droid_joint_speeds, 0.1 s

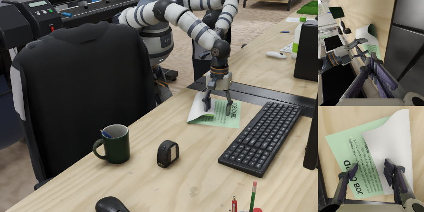R joints 125 14 4 53 -10 -61 -103, 529 -324 17, 0 0 -100, -99 -10 0, 69. L joints 112 12 62 101 18 21 -18, 449 -158 79, 43 -77 -48, 5 55 -83, 0. Torso joints 430. Camera 982 -1301 594, -53 71 -46, 81 58 -4

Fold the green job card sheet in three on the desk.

[-0.02, 0.06, -0.20, -0.06, 0.20, -0.04, 0.77, 0.42, 0.23, 0.34, -0.19, 0.13, 0.22, -0.91, 0.10, 1.00, 0.000]
